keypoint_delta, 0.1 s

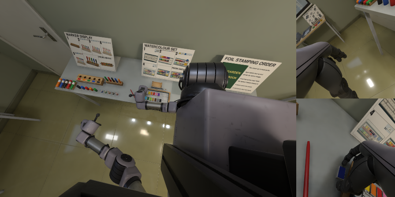R -61 872 348, 0 100 0, 14 0 99, 25, tips 15 19 124, 23 74 125, 5 43 74, -11 40 66, -27 37 59. L -449 828 59, 0 100 0, 98 0 -19, 96, tips 15 12 123, 26 -105 124, 5 -106 125, -16 -106 122, -40 -102 103. Base. Camera 888, 0 95 31, 100 0 0

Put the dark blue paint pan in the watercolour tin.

R500500500501500505500500496t500502500i500500501m500500500r500500500l500500500 L500500500 B500500500
